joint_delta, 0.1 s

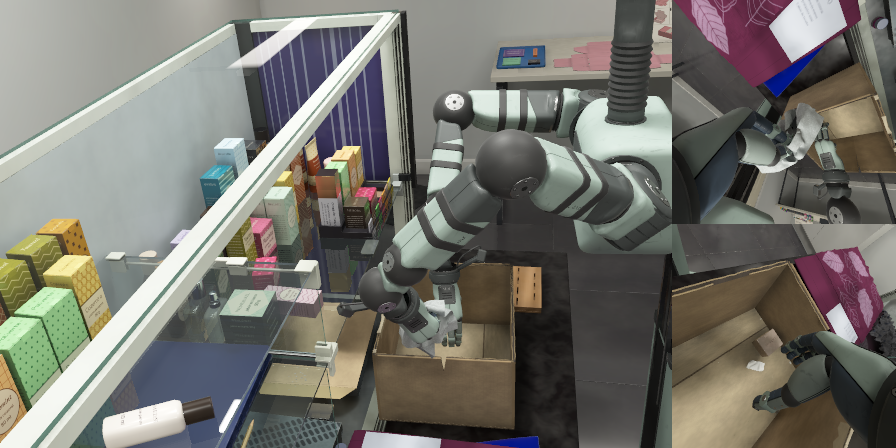R joints 99 2 47 100 29 -4 -92, 370 13 175, 3 -33 -94, -14 93 -33, 69, tips 13 -2 105, 18 80 105, 3 80 105, -10 80 102. L joints 138 36 0 104 -2 -59 97, 415 226 357, 4 -93 -36, 55 -28 79, 0, tips 7 -40 102, 18 -38 104, 3 -47 109, -10 -38 103. Torso joints 824. Base. Camera 269 1230 1093, 24 -85 -46, -97 -21 -11

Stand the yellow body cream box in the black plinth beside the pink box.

R482533533528527578688495t500501500i500499500m500499500r500498500 Lt509476486i498515492m502517490r500500500 B500500500
